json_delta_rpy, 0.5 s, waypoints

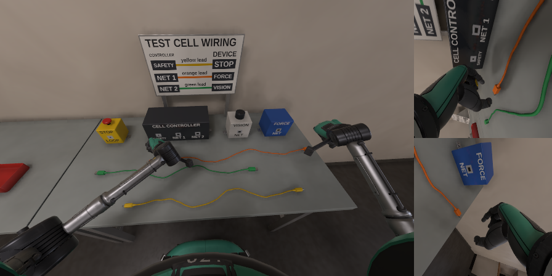R 479 -521 130, 5 -67 -74, 100 9 -1, 26, tips 15 19 125, 15 75 125, 6 43 74, -10 40 66, -21 39 59. L 484 228 49, -1 68 -73, -100 0 1, 26, tips 15 -19 125, 15 -75 125, 6 -43 75, -10 -40 66, -21 -39 59. Base. Head -2 43. Camera 116 -3 563, 67 -3 -74, -4 -100 0

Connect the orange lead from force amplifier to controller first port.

{"right": {"position": {"x": 48.1, "y": 1.2, "z": -85.3}, "rotation": {"roll": 0.0, "pitch": -0.1, "yaw": 0.1}, "thumb": {"thumb_x": -0.1, "thumb_y": 0.1, "thumb_z": 0.0}, "index": {"index_x": 0.0, "index_y": 0.1, "index_z": 0.0}, "middle": {"middle_x": 0.0, "middle_y": 0.0, "middle_z": -0.6}, "ring": {"ring_x": 0.0, "ring_y": 0.1, "ring_z": 0.2}, "little": {"little_x": -0.6, "little_y": 0.0, "little_z": 0.0}}, "left": {"position": {"x": 0.3, "y": 0.0, "z": -0.1}, "thumb": {"thumb_x": -0.1, "thumb_y": -0.1, "thumb_z": 0.0}, "index": {"index_x": 0.0, "index_y": -0.8, "index_z": 0.3}, "middle": {"middle_x": 0.0, "middle_y": -0.7, "middle_z": 0.1}, "ring": {"ring_x": -0.1, "ring_y": -0.2, "ring_z": -0.4}, "little": {"little_x": 0.3, "little_y": 0.0, "little_z": -0.1}}, "base": {"forward": 0.2, "left": -0.2, "turn_left": 0.0}}
